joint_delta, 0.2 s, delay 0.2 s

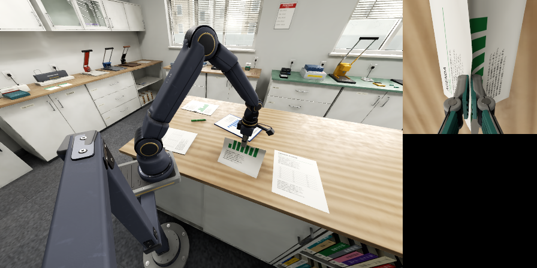R joints 1 30 0 107 6 38 45, 537 8 118, 8 7 -99, -78 -62 -10, 2. Camera 143 -380 570, 30 73 -61, 92 -38 0

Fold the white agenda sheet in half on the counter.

R530524559405577479460498
